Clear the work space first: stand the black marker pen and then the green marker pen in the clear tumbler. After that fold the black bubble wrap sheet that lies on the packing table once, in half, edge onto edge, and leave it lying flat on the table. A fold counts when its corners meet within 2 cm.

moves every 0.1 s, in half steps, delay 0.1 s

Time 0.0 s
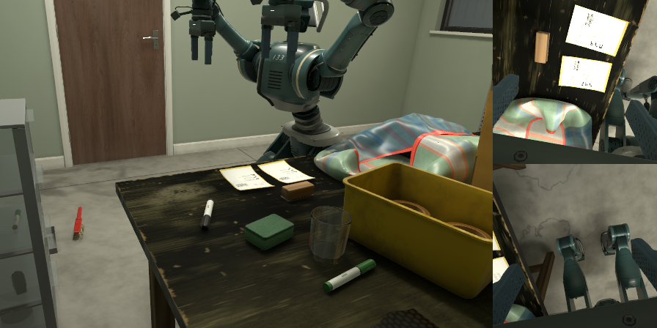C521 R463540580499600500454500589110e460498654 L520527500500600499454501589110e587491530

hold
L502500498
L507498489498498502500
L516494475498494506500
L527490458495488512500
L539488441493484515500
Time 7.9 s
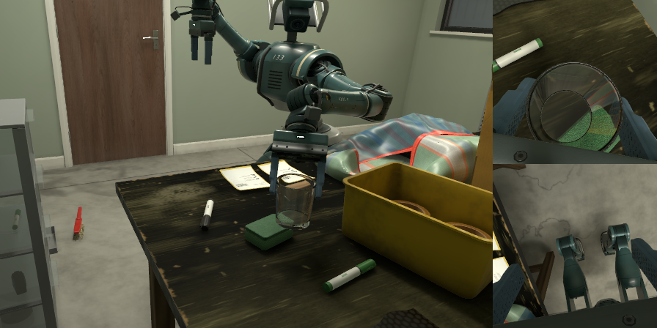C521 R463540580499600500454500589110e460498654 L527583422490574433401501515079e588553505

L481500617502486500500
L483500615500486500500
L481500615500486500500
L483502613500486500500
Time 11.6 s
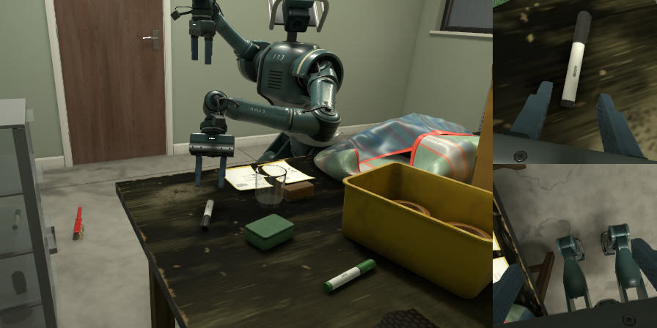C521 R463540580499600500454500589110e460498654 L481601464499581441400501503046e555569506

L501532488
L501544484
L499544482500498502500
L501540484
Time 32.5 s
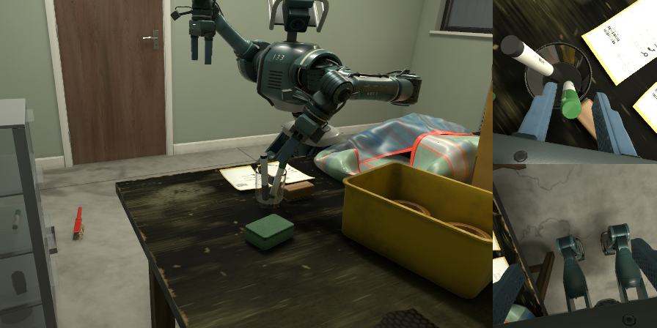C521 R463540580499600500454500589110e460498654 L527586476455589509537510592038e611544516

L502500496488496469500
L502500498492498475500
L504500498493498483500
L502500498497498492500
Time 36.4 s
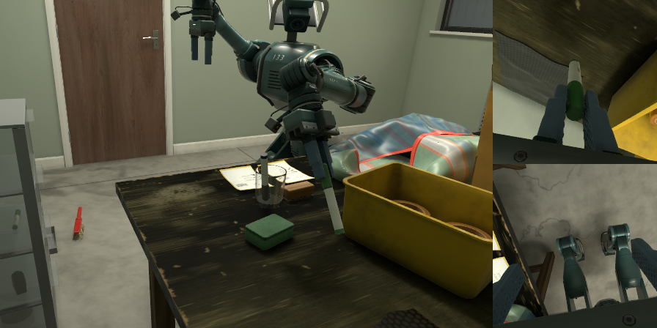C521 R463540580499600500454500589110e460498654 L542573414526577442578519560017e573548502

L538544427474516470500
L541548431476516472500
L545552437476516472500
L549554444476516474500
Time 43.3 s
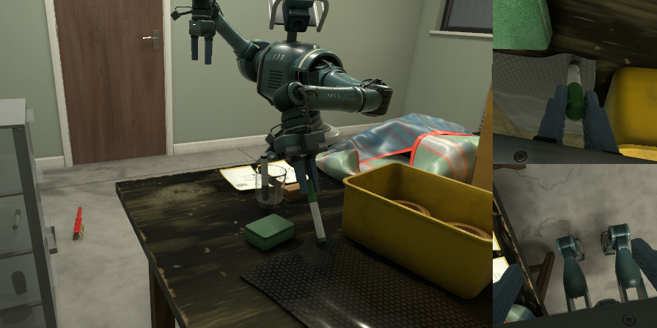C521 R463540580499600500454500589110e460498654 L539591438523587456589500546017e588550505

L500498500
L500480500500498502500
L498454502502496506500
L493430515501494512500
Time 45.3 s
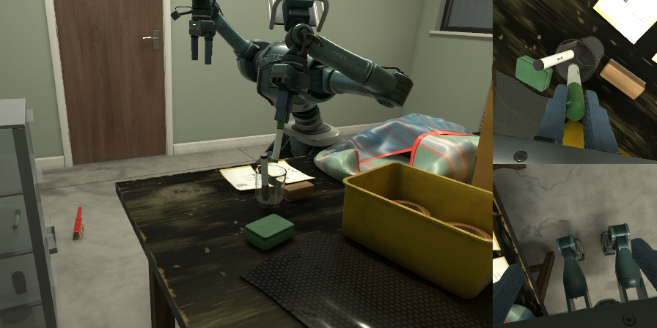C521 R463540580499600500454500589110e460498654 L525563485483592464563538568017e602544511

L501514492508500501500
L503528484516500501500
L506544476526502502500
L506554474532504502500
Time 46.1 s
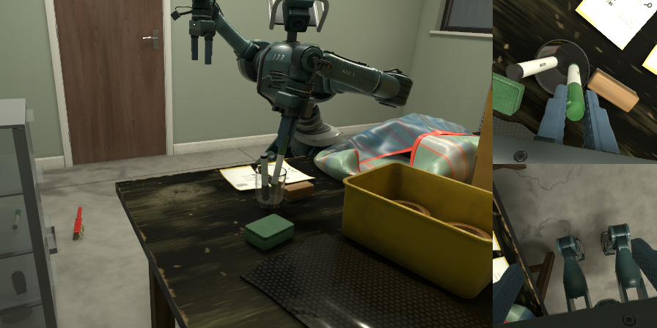C521 R463540580499600500454500589110e460498654 L526578477481598494564517575017e602544511

L501532490514500499500
L500526496508500499500
L500516500
L500506500502500500521
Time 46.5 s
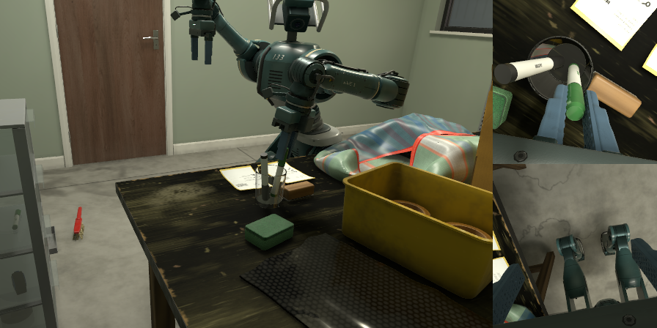C521 R463540580499600500454500589110e460498654 L526585474481598504564509576017e600545510

hold
hold
hold
hold
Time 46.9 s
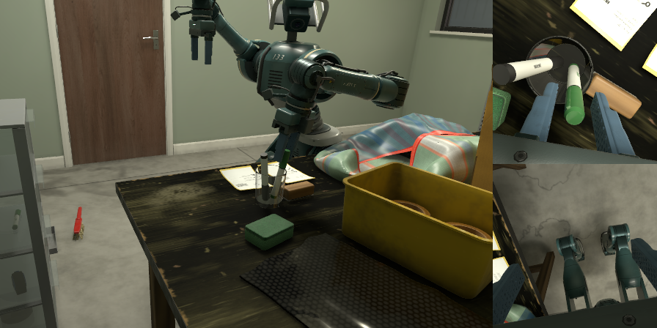C521 R463540580499600500454500589110e460498654 L526585474481598505564509576035e600545510

hold
hold
hold
hold
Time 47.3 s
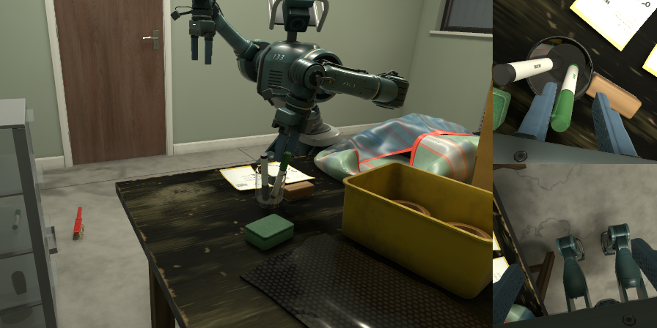C521 R463540580499600500454500589110e460498654 L526585475481598505564509576038e600545510

L504474498
L508448495500498500512
L511438483500488502500
L508448471500478504500
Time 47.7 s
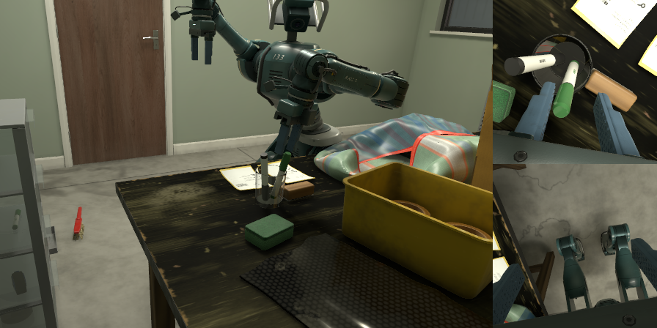C521 R463540580499600500454500589110e460498654 L527578474481598504563509577045e599545509

L505470458500468506500
L500490454499464508500
L498500452499460508500
L498502454499460508500
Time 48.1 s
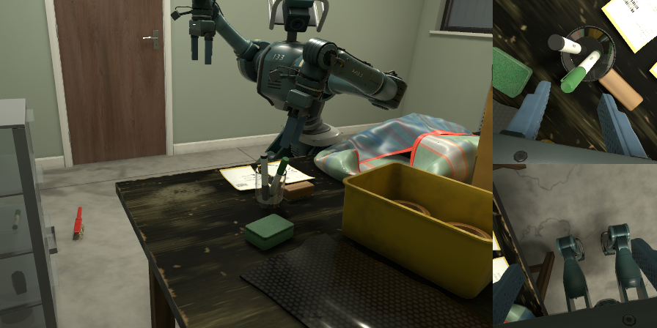C521 R463540580499600500454500589110e460498654 L528573465476597499544512589050e597545509

L498502452499460508500
L498502452499462508500
L498504452499462508500
L500506452499462508500
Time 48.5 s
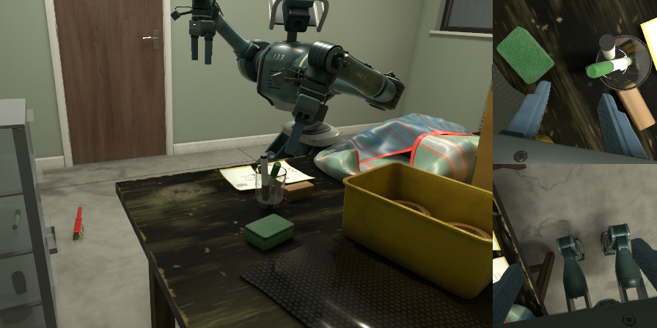C521 R463540580499600500454500589110e460498654 L528573455471595492516513598050e595546508

L500506450499460508500
L500508450500460506500
L500510450500462506500
L502512450499462508500
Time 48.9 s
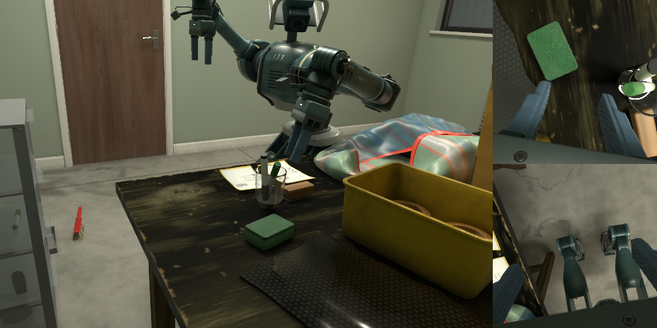C521 R463540580499600500454500589110e460498654 L528575445470594484487513598050e592547507

L502514448497462508500
L502516446497460508500
L502518446499460508500
L502522446499462508500
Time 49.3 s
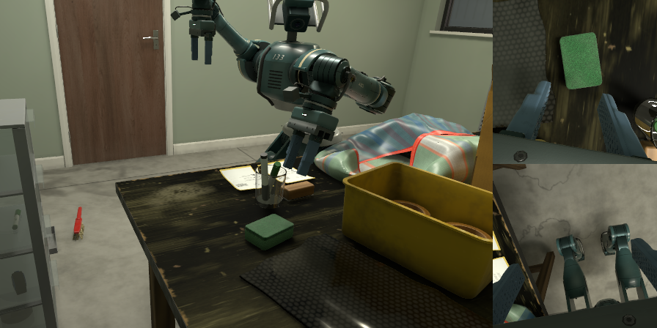C521 R463540580499600500454500589110e460498654 L528578434471592474459512591050e588548505

L502524446499462508500
L504530444500460506500e468504494
L505540442500462506500e460504493
L505552442500466506500
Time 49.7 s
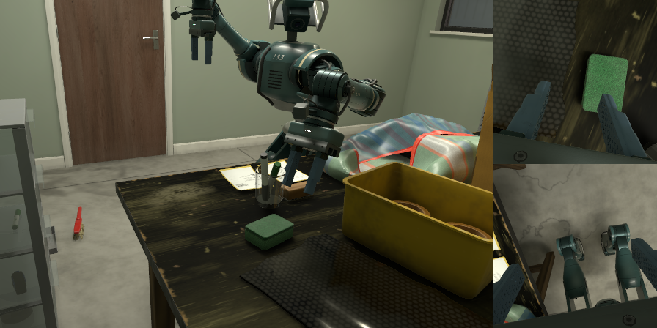C521 R463540580499600500454500589110e460498654 L529583422474591467435509576050e582550504

L502568450500474506500
L501578462498484504500
L500572476
L501554484
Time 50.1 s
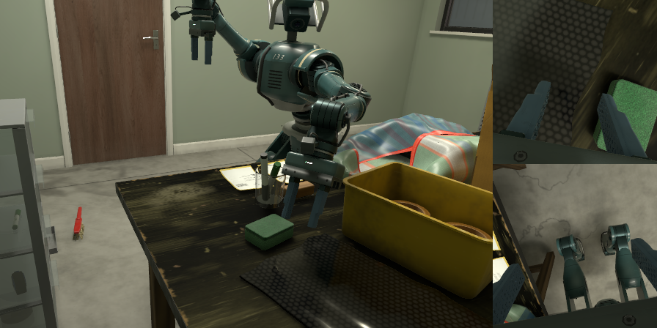C521 R463540580499600500454500589110e460498654 L530596414476590463424507564050e572553503

L501530492
hold
hold
hold
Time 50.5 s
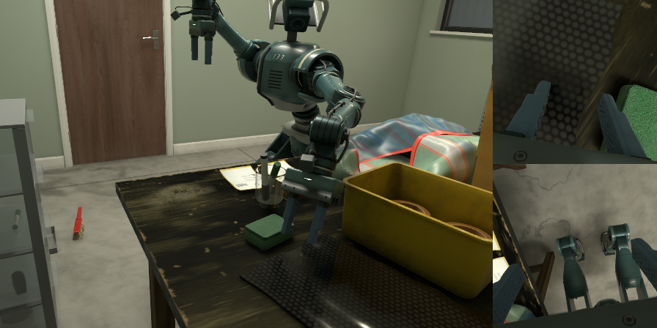C521 R463540580499600500454500589110e460498654 L530603411476590462424507564050e569555503

L494514500498500502500
L490528497
L490538497498500504500
L492536497498500504500
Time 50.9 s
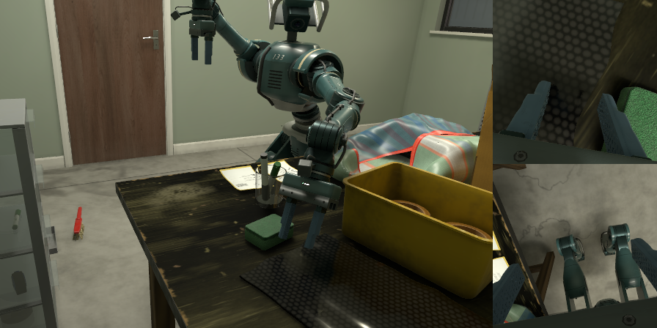C521 R463540580499600500454500589110e460498654 L528607411476589461423507564050e568557503

L498532498
L498528500
L500516500
L500506500
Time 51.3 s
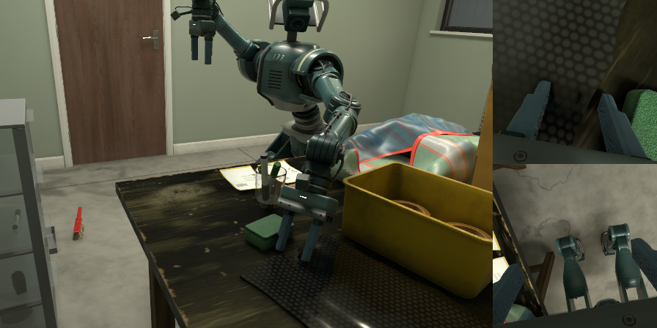C521 R463540580499600500454500589110e460498654 L528613411474588460423507564050e567559503

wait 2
L500504500500500498460
L500506500500500498460
L500506500500500500460
L502506498500500500490
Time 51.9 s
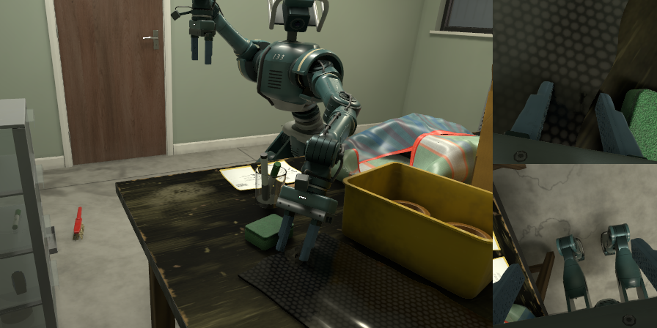C521 R463540580499600500454500589110e460498654 L527613411474588460424507564040e567560503

L500506500500500500490
L498506502500500498490
L500506502500500500490
L498506502502500500490
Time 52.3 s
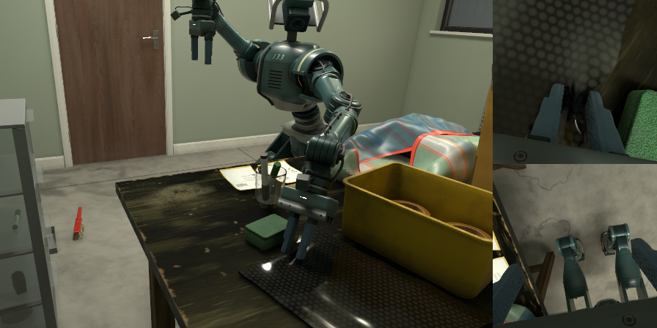C521 R463540580499600500454500589110e460498654 L528613411474588459423507564024e568560503

L500506500502500500491
L498506502502500500492
L500508502502500500494
L500508500502500498494
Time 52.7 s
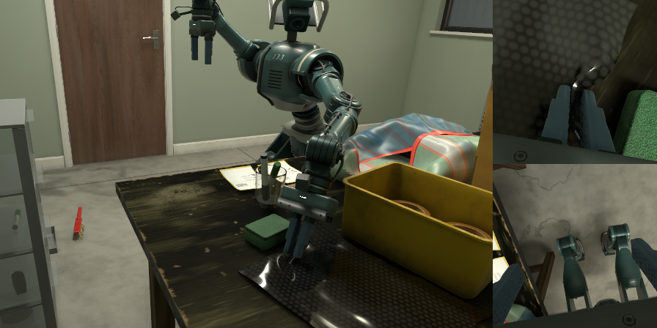C521 R463540580499600500454500589110e460498654 L528613411474588459423507564012e568560503

L500508500502500498494
hold
hold
L500508500500500500495
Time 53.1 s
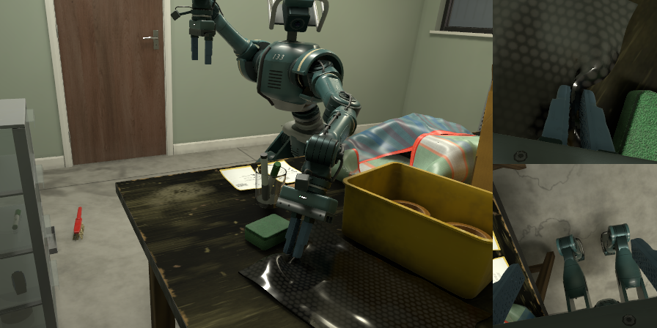C521 R463540580499600500454500589110e460498654 L527613411475588460423507564010e567560503

hold
hold
L500484502500500498500
L498458502
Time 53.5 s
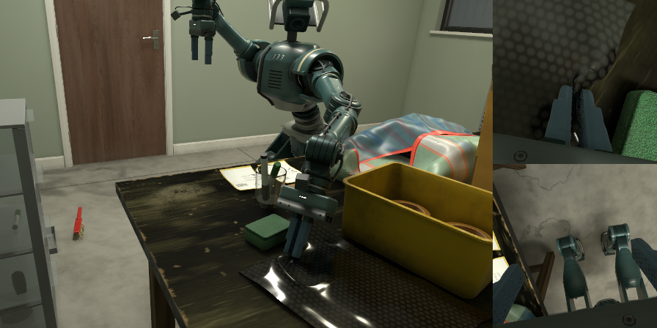C521 R463540580499600500454500589110e460498654 L527613411474588459423507564008e567560503

L496434502498500498500
L494422506498500498500
L492418505498498498500
L488416505498496498500
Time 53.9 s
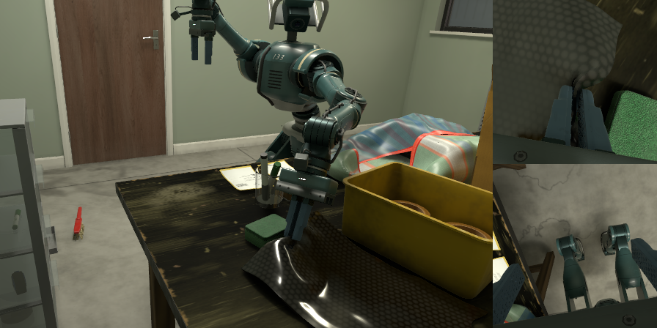C521 R463540580499600500454500589110e460498654 L527601411476588459423509564008e570556503

L481412507498494500500
L477408508500492502500e486462497
L477406510500490502500
L477406510500488502500
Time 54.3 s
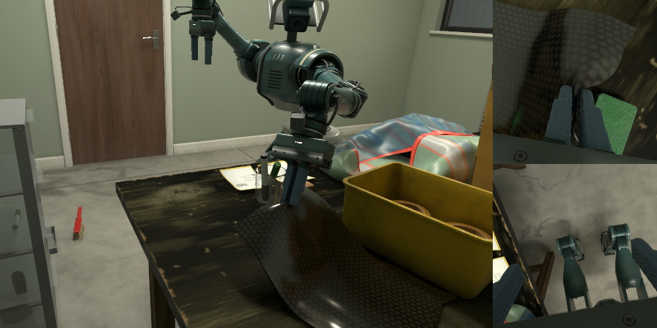C521 R463540580499600500454500589110e460498654 L523583413478587457421509560008e569549502

L475408510500486504500
L475408510500486504500
L475408512498482504500
L475406514496480506500
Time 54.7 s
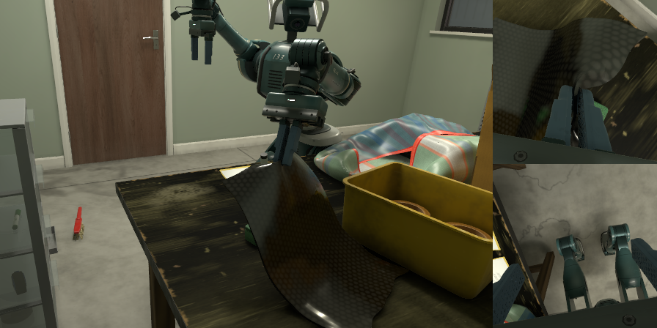C521 R463540580499600500454500589110e460498654 L518563415480587455416508553008e562541502

L475408516496476506500
L473408516496474506500
L466412521495472508500
L464418527497472510500
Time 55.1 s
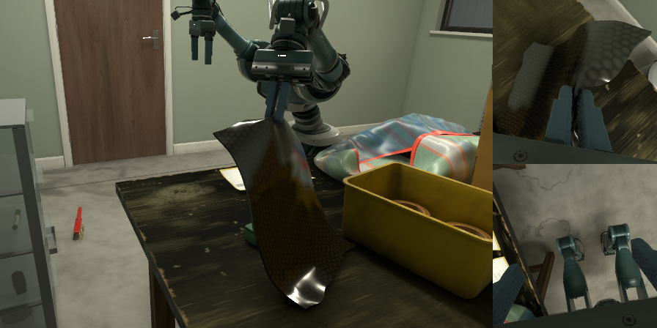C521 R463540580499600500454500589110e460498654 L513544418484585450408505538008e554531505

L453432538499472512500
L442448552501472514500
L435470561503474516500
L437488567505476518500e496508496
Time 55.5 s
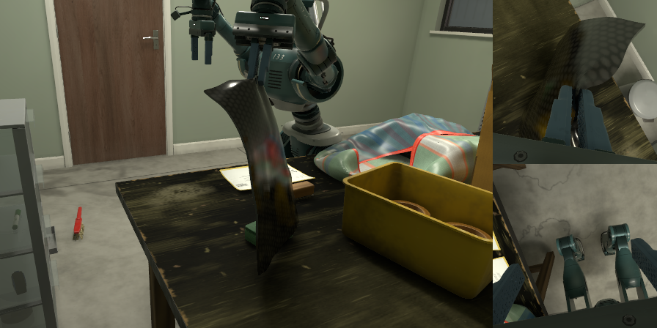C521 R463540580499600500454500589110e460498654 L503529426487583446402497519008e546524508

L440498576506478523500
L448502580506478529500
L462506581503480532500
L472506582502480532500
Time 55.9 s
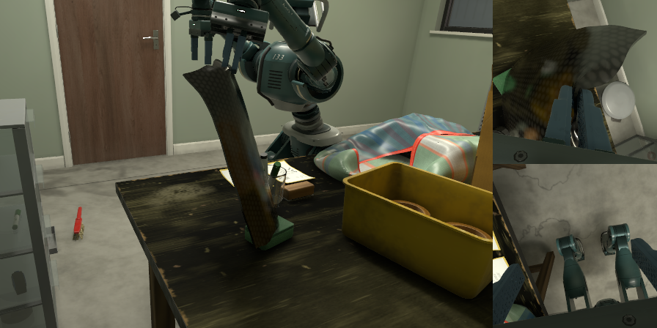C521 R463540580499600500454500589110e460498654 L492527440485583446401484504008e547528507

L480506583501480534500
L486506583501482534500
L490506581501482534500
L492506580501482534500e537524493
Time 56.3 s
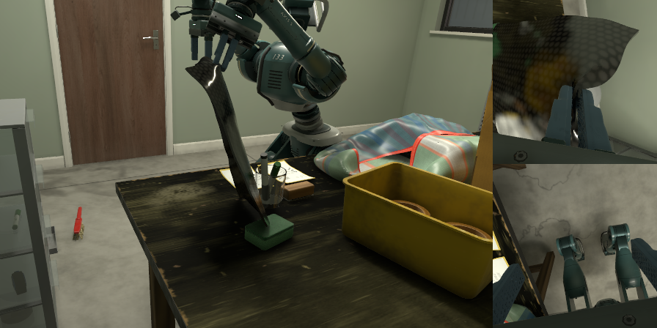C521 R463540580499600500454500589110e460498654 L486528459472577442409459489008e555537504

L492506576499482534500
L493506570500484532500
L494504556500486524500
L495502540501490518500
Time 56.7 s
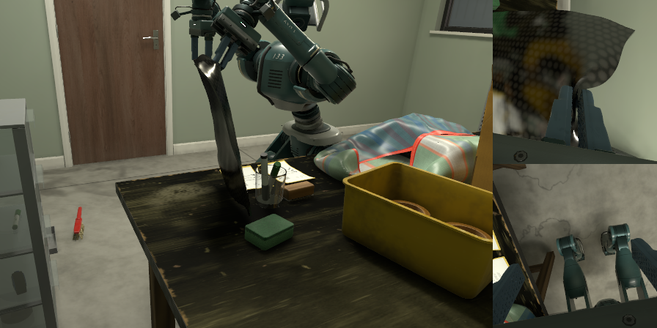C521 R463540580499600500454500589110e460498654 L484530475462568437424439479008e560542502

L496500522
hold
L500500500
L500500500502500502500
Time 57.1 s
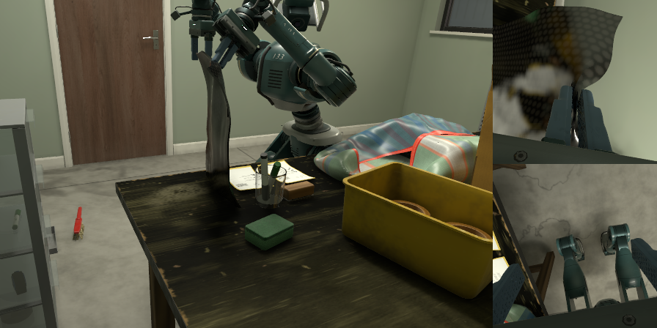C521 R463540580499600500454500589110e460498654 L483530480460565436430433476008e561543502

hold
hold
hold
hold
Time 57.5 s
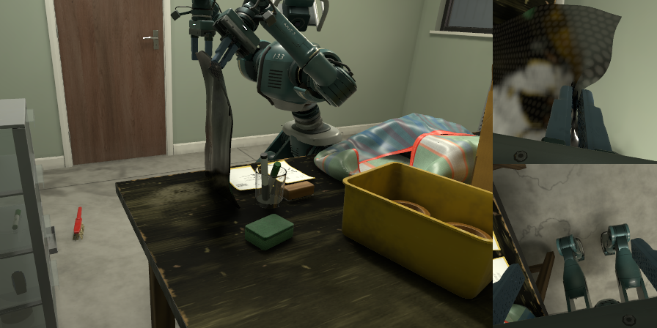C521 R463540580499600500454500589110e460498654 L483530480459566436430433476008e561543502

hold
hold
L477506490500498498500
L453514482500494496500
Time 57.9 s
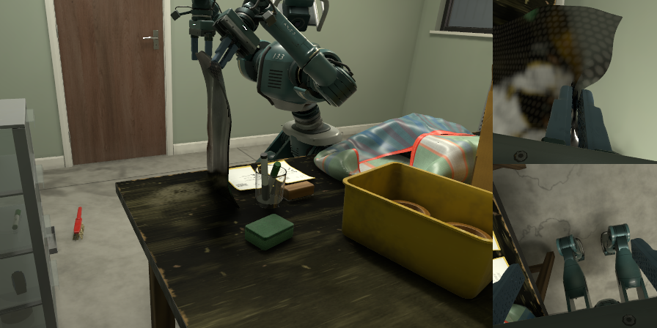C521 R463540580499600500454500589110e460498654 L483530480459566436430433476008e561543502

L434522477500494496500
L432528475500494498500
L432538473502494498500
L434548473e455504511
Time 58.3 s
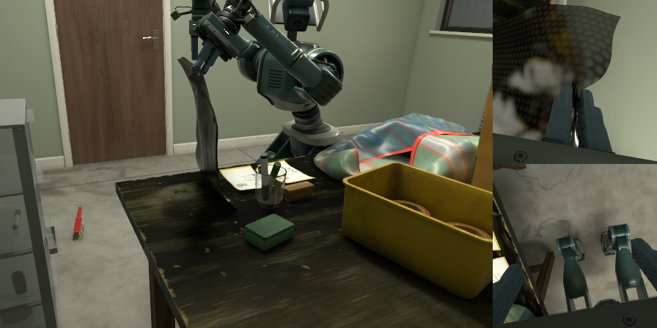C521 R463540580499600500454500589110e460498654 L472534476464567435429435473008e550543504

L440556475500498498500
L444560478
L444562478
L444564478500502498500
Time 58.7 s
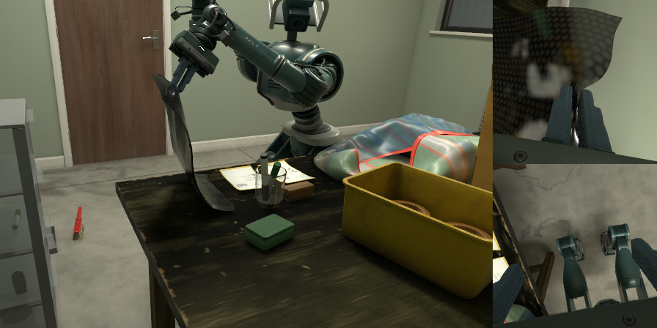C521 R463540580499600500454500589110e460498654 L459545470466568435429436471008e542545506

L446562478
L444562478
L444560478500500500500
L447564480
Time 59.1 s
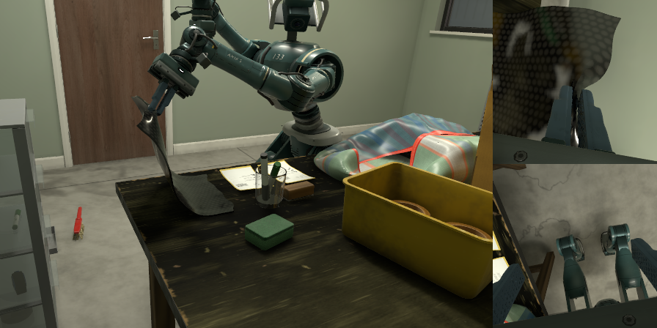C521 R463540580499600500454500589110e460498654 L447558465466569435428437471008e534550509

L461570485500500502500
L483570493498500506500e504528500
L518562505497500510500
L547550518495500514500
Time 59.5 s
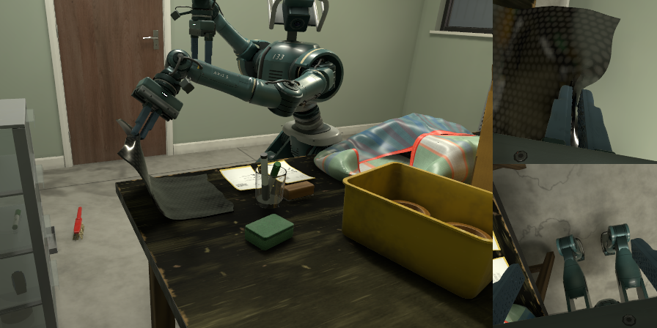C521 R463540580499600500454500589110e460498654 L439572462466568435428436471008e529555512

L564540525495498516500
L568534527495498514500
L570530530495500514500
L570530528495500514500
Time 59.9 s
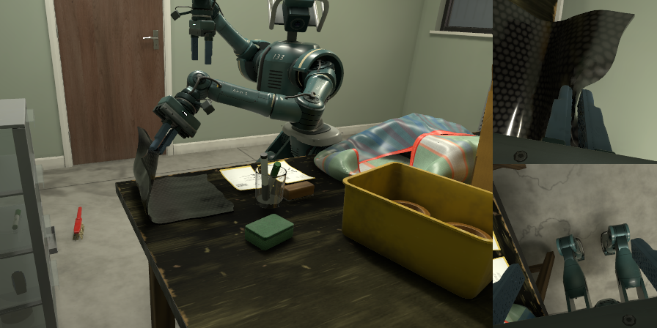C521 R463540580499600500454500589110e460498654 L450581467460562432435429474008e545562506

L558526523495500512500e577504490
L545522518497500510500e559500495
L525512510e532496496
L510504505500500502500
